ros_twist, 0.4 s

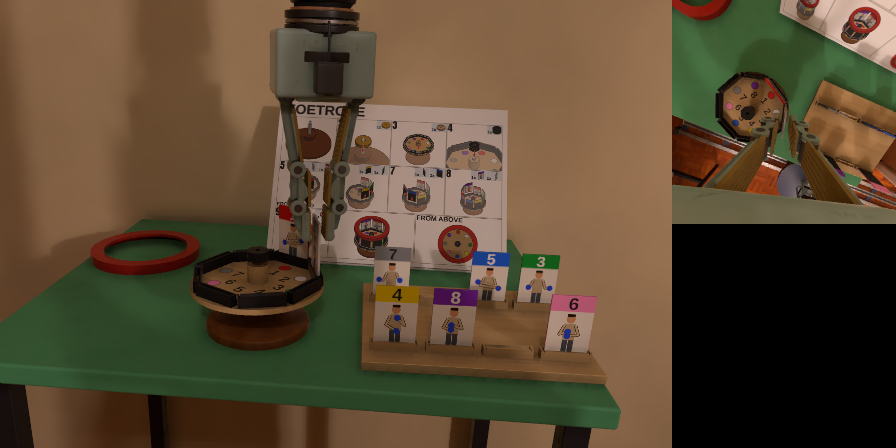R 661 486 148, 0 0 -100, 27 -96 0, 18. Camera -74 413 377, 95 6 -30, 7 -100 3

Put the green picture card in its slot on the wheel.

twist: {linear: {x: 0.001, y: -0.005, z: 0.079}, angular: {x: 0.00, y: 0.00, z: 0.00}}
gripper: {position: 0.018}
